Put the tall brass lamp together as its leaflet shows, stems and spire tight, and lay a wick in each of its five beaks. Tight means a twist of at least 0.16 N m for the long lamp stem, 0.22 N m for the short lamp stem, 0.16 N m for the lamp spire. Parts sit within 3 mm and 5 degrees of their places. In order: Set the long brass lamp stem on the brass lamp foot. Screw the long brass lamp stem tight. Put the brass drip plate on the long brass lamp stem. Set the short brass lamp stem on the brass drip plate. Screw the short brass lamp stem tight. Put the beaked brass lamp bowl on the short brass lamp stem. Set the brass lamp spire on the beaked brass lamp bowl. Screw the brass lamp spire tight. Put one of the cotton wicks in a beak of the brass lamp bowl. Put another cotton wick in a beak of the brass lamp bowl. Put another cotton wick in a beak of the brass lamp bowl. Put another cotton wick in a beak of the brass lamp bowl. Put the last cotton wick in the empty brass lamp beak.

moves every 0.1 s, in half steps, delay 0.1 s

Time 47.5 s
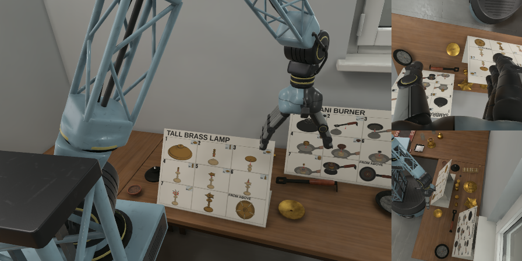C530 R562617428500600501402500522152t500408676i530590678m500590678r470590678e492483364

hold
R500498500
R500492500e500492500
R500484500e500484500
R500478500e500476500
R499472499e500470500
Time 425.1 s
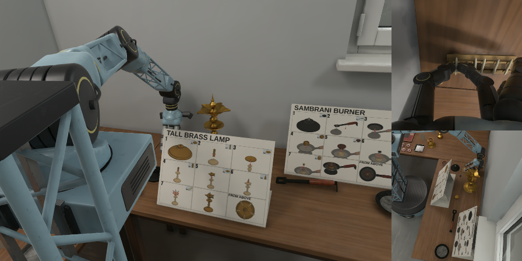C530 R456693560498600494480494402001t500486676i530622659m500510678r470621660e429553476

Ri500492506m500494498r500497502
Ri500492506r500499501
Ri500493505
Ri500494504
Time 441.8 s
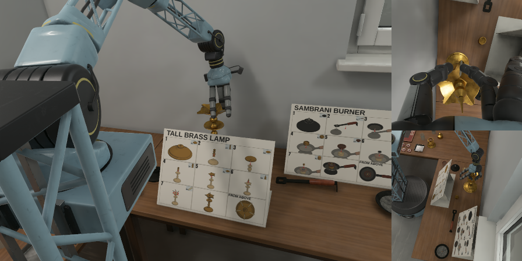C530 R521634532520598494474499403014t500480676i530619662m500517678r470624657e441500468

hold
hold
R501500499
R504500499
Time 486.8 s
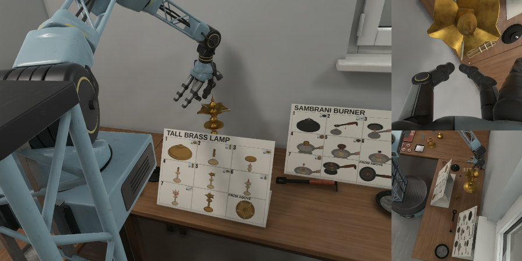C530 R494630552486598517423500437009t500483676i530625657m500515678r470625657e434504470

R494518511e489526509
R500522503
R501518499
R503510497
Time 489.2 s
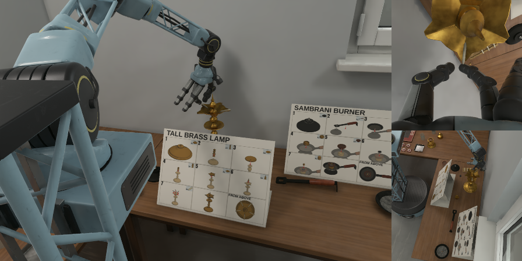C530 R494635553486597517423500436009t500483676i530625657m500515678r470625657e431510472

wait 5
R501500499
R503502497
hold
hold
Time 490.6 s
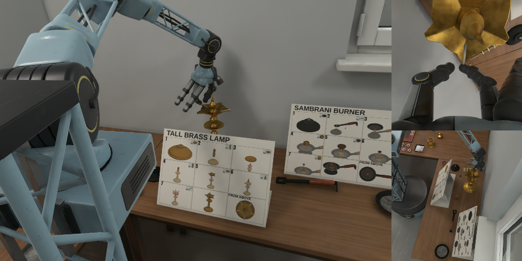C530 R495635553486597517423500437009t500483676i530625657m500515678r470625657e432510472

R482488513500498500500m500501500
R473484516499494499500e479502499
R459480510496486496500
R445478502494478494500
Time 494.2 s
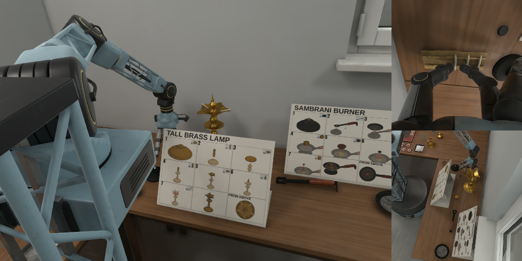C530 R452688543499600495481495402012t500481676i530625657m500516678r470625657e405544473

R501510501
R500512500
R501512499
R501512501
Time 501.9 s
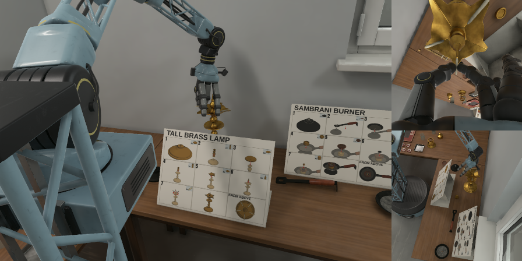C530 R493629528479597491536500407000t500487676i530606671m500511678r470606671e439497467

Ri500503498
hold
hold
hold
hold
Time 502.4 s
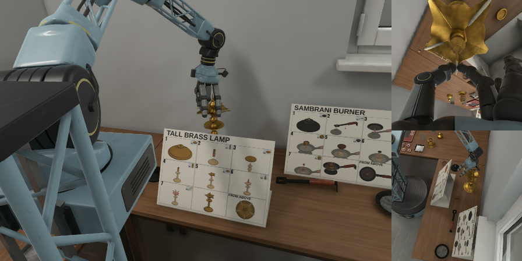C530 R493630528479597492536500407000t500487676i530609669m500511678r470609669e439497467

hold
R500502500
R500504500i500501499r500501499
R499506501
R499506501
R500508500
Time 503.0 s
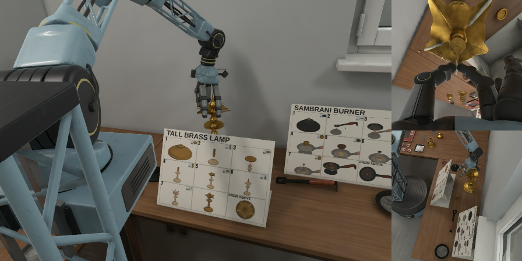C530 R493631528479597492536500407000t500487676i530610668m500511678r470610668e439498467

R500508500
R500506500
hold
R500502500
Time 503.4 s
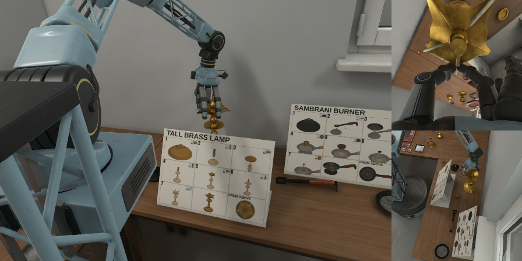C530 R493632528479597492536500407000t500487676i530610668m500511678r470610668e439499467

hold
R500500500
hold
hold
hold
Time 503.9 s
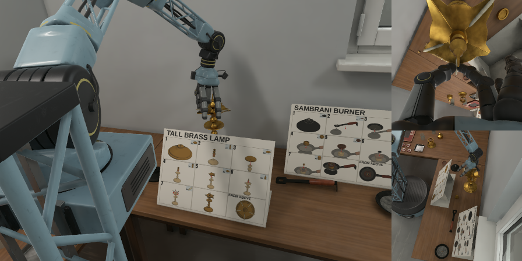C530 R493632528479597492536500407000t500487676i530610668m500511678r470610668e439499467

hold
hold
hold
Rt500501499m500498499
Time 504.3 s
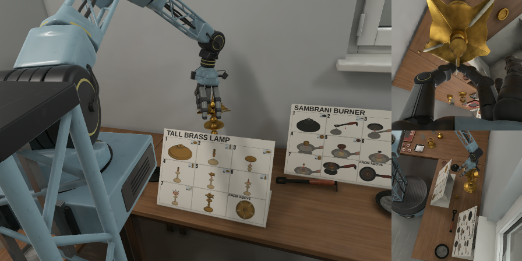C530 R493632528479597492536500407000t500487676i530610668m500511678r470610668e439499467

Rt500499500m500501500
hold
Rt500499500
Rt500498500m500501500
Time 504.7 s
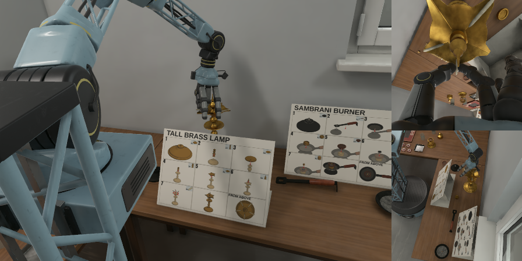C530 R493632528479597492536500407003t500487676i530610668m500513679r470610668e439499467

Rt500497500m500502499
Rt500495500m500503499
Rm500502500
Rt500495501
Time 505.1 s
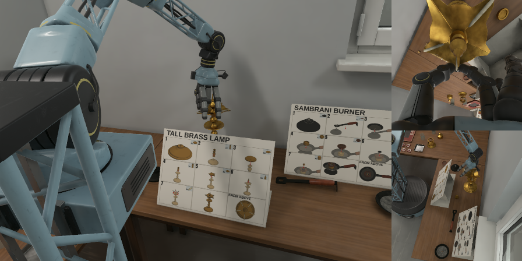C530 R493632528479597492536500407007t500484675i530610668m500515678r470610668e439499467

Rt500497501i500501499r500501499
Rt500500501i500507495r500508495
Rt500501500i500510493r500510493
Ri500509493r500510493
Ri500507494r500507494
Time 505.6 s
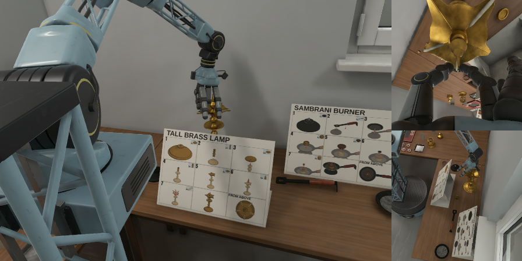C530 R493632528479597492536500407011t500481676i530616663m500515678r470617663e439499467

Rt500501500i500505496
Rr500502498
Ri500502499r500503497
R500496500t500499500m500501500r500503497
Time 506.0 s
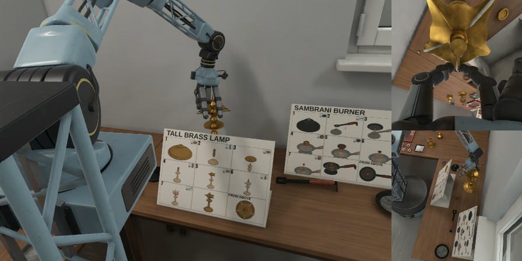C530 R493632528479597492536500407010t500482676i530624657m500515678r470621661e439499467

R499490499r500505496
R493478499r500503497
R490466499500498500500
R477458500501492499500r500505496
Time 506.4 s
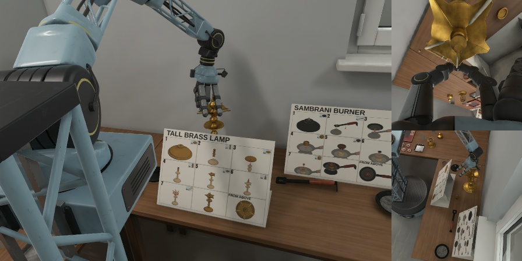C530 R492629528479597492536500407012t500481676i530625657m500516678r470620661e439497467

R465456502503482497500r500505496
R442460505504470493500
R424466512507458490500
R412472512507452490500
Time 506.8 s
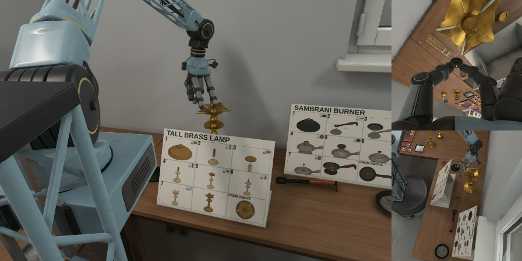C530 R483621529484598492551501414012t500481676i530625657m500516678r470624658e432489463

R414476510506450489500r500501499e426468475
R424482509507446490500
R434494507507444493500
R448504507507442496500
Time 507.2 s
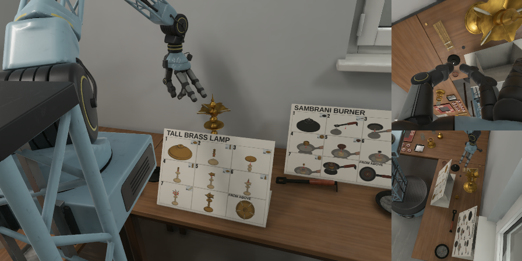C530 R466616531494600493580501440012t500481676i530625657m500516678r470625657e418482458

R460514506506440497500
R468520507504438499500
R469522506504438499500
R469522506504438499500
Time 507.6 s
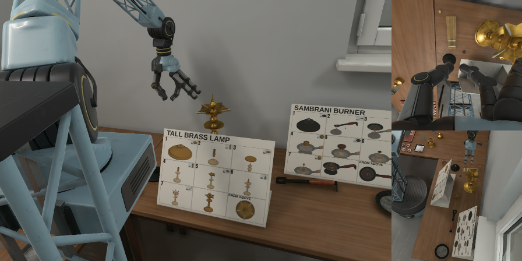C530 R458620533499600496598500481012t500481676i530625657m500516678r470625657e415479456

R467522504506440500500e501498499
R470526504504440501500
R475534503503438500500
R484548504503438500500
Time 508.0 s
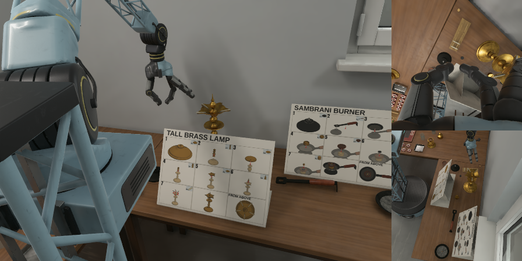C530 R451625534500600498596500526012t500481676i530625657m500516678r470625657e416479455

R492566506503438500500
R501578504504438499500
R506586500504438499500
R508586500503440497500
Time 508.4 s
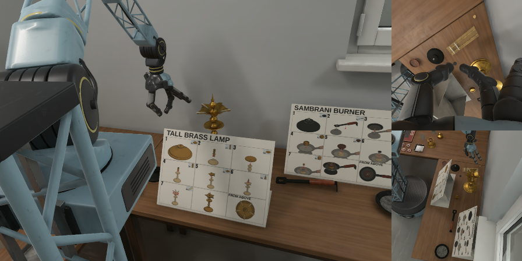C530 R450639535502600501574498567012t500481676i530625657m500516678r470625657e422484460

R507588501501440499500
R504590504503446500500
R504592501504454499500
R501590499504464499500
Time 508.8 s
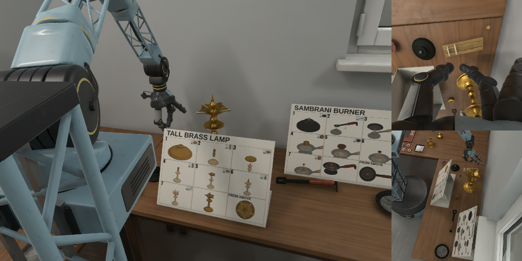C530 R451658536502600502540497592012t500481676i530625657m500516678r470625657e431495466

R499590499503472500500
R499584499503480500500
R500576497503488500500
R500562497503494500500
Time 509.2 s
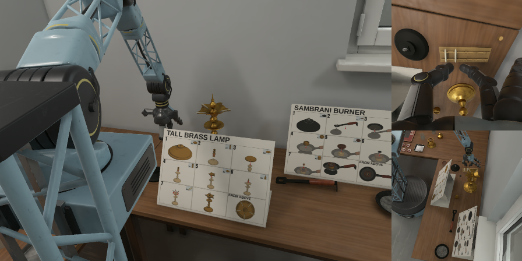C530 R451677536502600504521496598012t500481676i530625657m500516678r470625657e436509471

R500552497
R500536500
R500524500
R499510501
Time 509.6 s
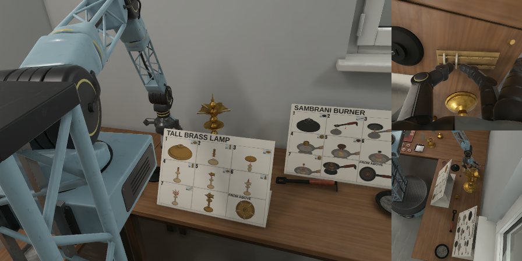C530 R451687535502600505519495598012t500481676i530625657m500516678r470625657e437518473

hold
R500500500
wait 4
R500502500
R501506501
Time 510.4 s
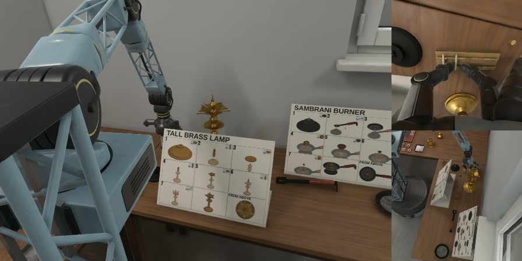C530 R451688536502600505519495598012t500481676i530625657m500516678r470625657e437519474

R501508501
R501510501
R500510500
R500510500
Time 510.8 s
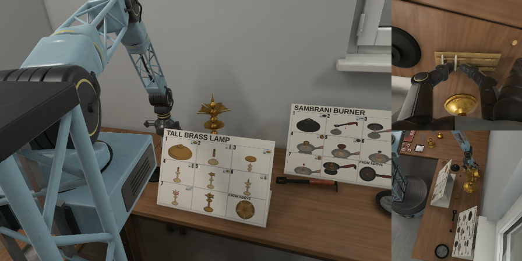C530 R451689536502600505519495598012t500481676i530625657m500516678r470625657e437521474

R500510500
R500512500
R500512500
R500508500
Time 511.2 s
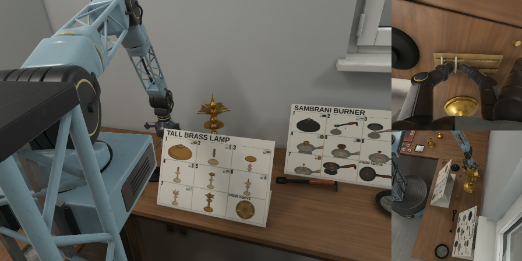C530 R451692536502600505519495598012t500481676i530625657m500516678r470625657e438523475

R500504500
R500502500
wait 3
Rt500503500m500497500
Rt500506500m500494500
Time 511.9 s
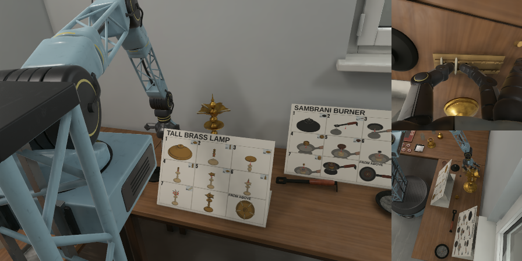C530 R451693536502600505519495598012t500482676i530625657m500516678r470625657e438524475

hold
Rt500506500m500494500
Rt500501499m500498499
Rt500504498i500498502m500494497r500497503
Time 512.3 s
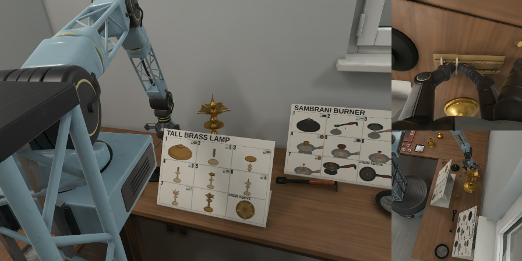C530 R451693536502600505519495598002t500486677i530625657m500511679r470625657e438524475

Ri500494505m500493497r500493506
Rt500505498i500493506r500493506
Ri500493505r500493505
Ri500493505r500493505
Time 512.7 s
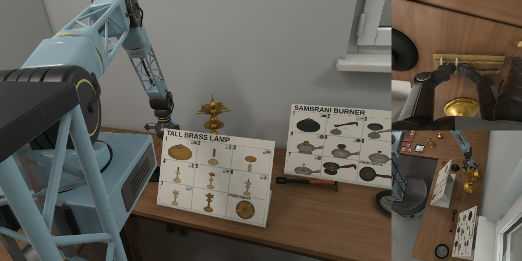C530 R451693536502600505519495598001t500486676i530619662m500510678r470619662e438524475

Ri500493505r500493505
Ri500492505r500492505
hold
Ri500495503r500495503
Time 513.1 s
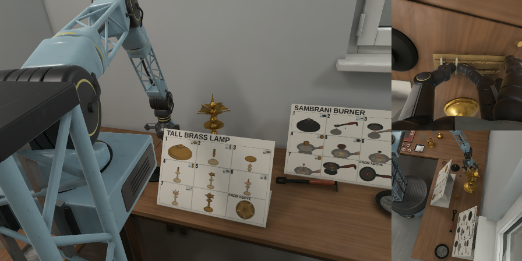C530 R451693536502600505519495598001t500486676i530609669m500510678r470609669e438524475

hold
R500496500
R500492500499500501500
R499486501497502500500
R501484501496502501500
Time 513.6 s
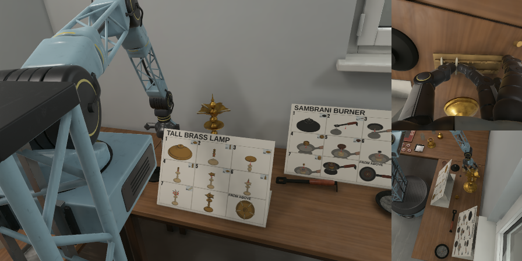C530 R451692536502600505519495598001t500486676i530606671m500510678r470606671e438524475

R500482500496502501500
R501482499
R500482500497502500500
R500484500497502500500
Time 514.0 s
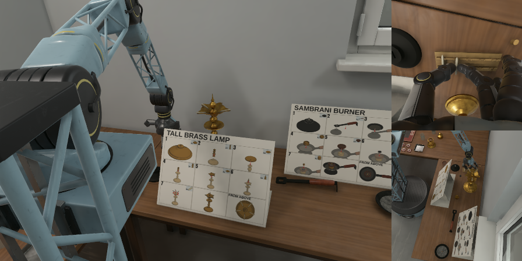C530 R451689536501600502521498598001t500486676i530606671m500510678r470606671e438521474

R500488503497502500500
R500492500
R500494500499500501500
hold
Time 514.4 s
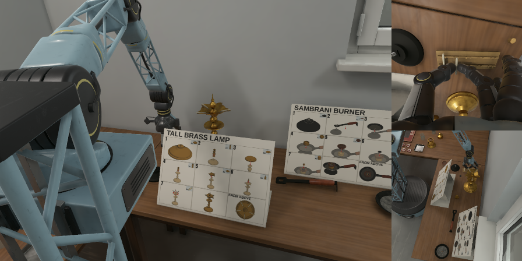C530 R451686536501600501522499598001t500486676i530606671m500510678r470606671e437520474

hold
hold
R499494499
R499486499500502500500
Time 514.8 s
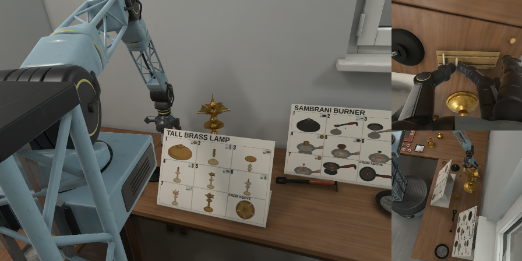C530 R451686536500600500522500598001t500486676i530606671m500510678r470606671e438520474

R501472499500504500500
R501460499499504499500
R501442499500506500500
R501432496500508500500e484444485
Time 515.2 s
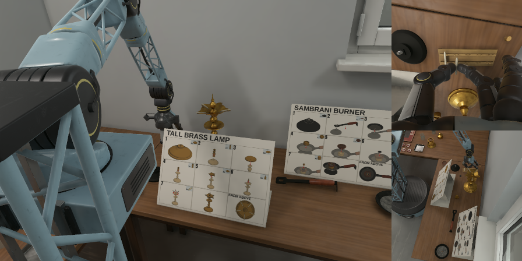C530 R451680536501600500524500597001t500486676i530606671m500510678r470606671e437515473

R503420497500510500500
R501414499497510500500
R503410497497510500500
R504412496499510499500
